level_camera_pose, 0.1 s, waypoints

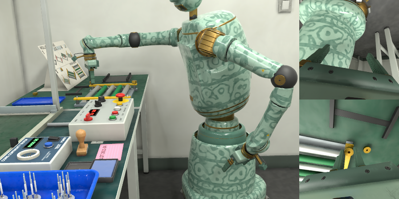R -339 341 1773, 1 100 1, -37 0 93, 26. L 359 680 1341, -30 77 56, -88 1 -48, 110. Base. Camera 1165, -1 25 97, 100 4 0
R415585693501600501463500593026 L590670585470577556412501452110 B500500500

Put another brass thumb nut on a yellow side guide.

R415585693500600500529500596017 L589670585470578556412501452110
